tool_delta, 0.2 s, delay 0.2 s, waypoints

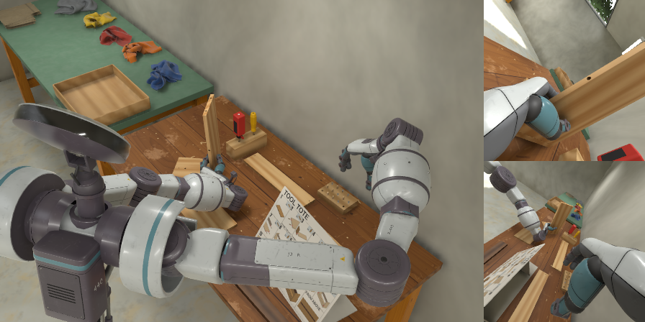R 353 1066 1141, 1 100 -1, -55 2 84, 88, tips 21 4 153, 30 112 155, 6 112 154. L -138 1390 1614, 11 -2 99, 99 -6 -11, 8, tips 20 -44 153, 30 -72 155, 6 -73 154. Base. Camera 1500, -1 66 75, 100 1 0

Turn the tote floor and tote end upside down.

R501500500500500500501t500500500i500500500m500500500 L490507497500501506492t504457478i500536481m501514493 B500500500
